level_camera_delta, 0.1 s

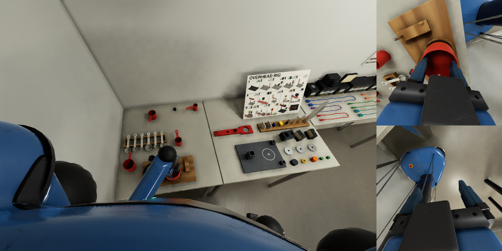R 230 754 -23, 0 100 0, 98 0 -21, 94. L -86 814 228, 0 100 -1, -38 -1 -93, 57. Base. Head 12 58. Camera 898, 0 85 53, 100 0 0

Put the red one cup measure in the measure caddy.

L500511500500500500511 B500500500
